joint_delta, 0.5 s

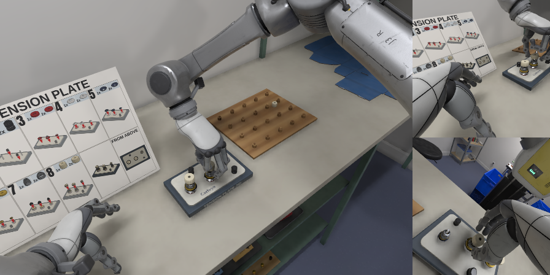R joints 103 42 -122 81 -36 84 31, 540 -142 79, 1 1 -100, -100 -3 -1, 35, tips 14 25 134, 26 76 135, 6 76 135, -11 44 71. L joints 63 75 -72 117 -106 26 -133, 532 128 78, -6 -46 -89, -91 40 -15, 104, tips 9 10 133, 25 -112 135, 6 -113 135, -11 -113 131. Torso joints 679. Base. Camera 189 160 601, 56 -47 -68, -67 -74 -4

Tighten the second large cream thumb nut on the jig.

R502489500492487517479493t501505500i500495500m500496500r500500501 B500500500
